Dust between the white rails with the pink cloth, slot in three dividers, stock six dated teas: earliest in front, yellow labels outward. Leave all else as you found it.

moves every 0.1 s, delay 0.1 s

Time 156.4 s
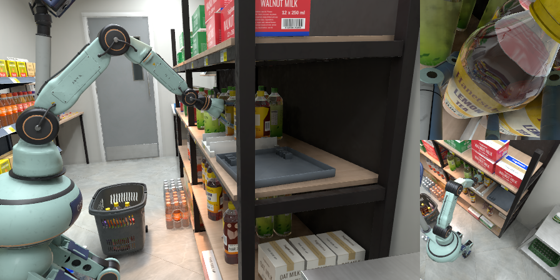C513 R530544557582540541545500411090t500451653i541534651m455535651e419466497

R495500495t500489493i520507499m482506499
R488500492t500472490i528507496m479505497
R481499490t500458488m482504496
R475495489499503501500t500474497i515504495
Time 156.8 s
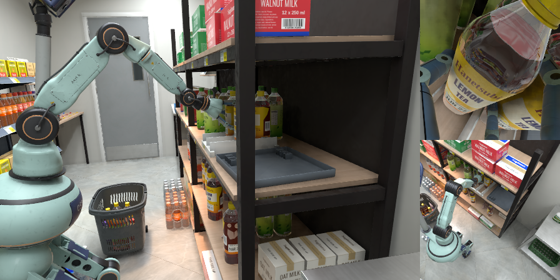C513 R527543555582540541545500410120t500438648i557539651m440539651e417464495

R470492489499506502500t500494501i506501497m495501497
R464495487498508503500t500507504
R459501484498510505500t500507503i500499500m498500499
R456514481497512507500
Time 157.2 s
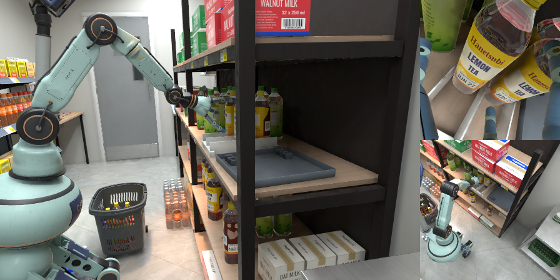C513 R514541550584543534538500407142t500414645i572542647m431541647e408456493

R455527478497513508500
R457538476497513509500
R460546475498514508500
R465553476499514506500
